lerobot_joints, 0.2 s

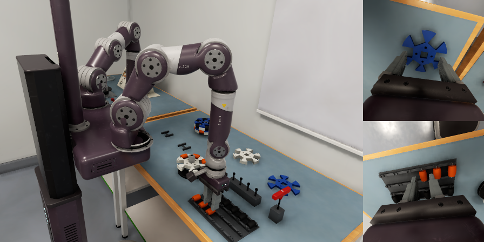R joints 40 26 42 111 -4 1 -36, 265 -361 52, -1 0 -100, 1 100 0, 30. L joints 29 49 5 130 2 -5 -31, 306 325 47, 0 0 -100, 1 100 0, 80. Torso joints 774. Base. Camera -246 -859 669, 54 73 -41, 81 -58 4
{"right_j1.pos": 40.1, "right_j2.pos": 26.4, "right_j3.pos": 41.5, "right_j4.pos": 111.5, "right_j5.pos": -3.6, "right_j6.pos": 0.8, "right_j7.pos": -36.0, "right_grip.pos": 32, "left_j1.pos": 28.9, "left_j2.pos": 49.2, "left_j3.pos": 5.5, "left_j4.pos": 130.4, "left_j5.pos": 1.6, "left_j6.pos": -5.0, "left_j7.pos": -30.9, "left_grip.pos": 85, "t1.pos": 773.5, "forward.pos": 0.0, "left.pos": 0.0, "turn_left.pos": 0.0}

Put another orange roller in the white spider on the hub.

{"right_j1.pos": 39.9, "right_j2.pos": 25.9, "right_j3.pos": 42.3, "right_j4.pos": 111.0, "right_j5.pos": -4.1, "right_j6.pos": 1.1, "right_j7.pos": -35.3, "right_grip.pos": 32, "left_j1.pos": 28.9, "left_j2.pos": 49.2, "left_j3.pos": 5.5, "left_j4.pos": 130.4, "left_j5.pos": 1.6, "left_j6.pos": -5.0, "left_j7.pos": -30.9, "left_grip.pos": 85, "t1.pos": 773.5, "forward.pos": 0.0, "left.pos": 0.0, "turn_left.pos": 0.0}
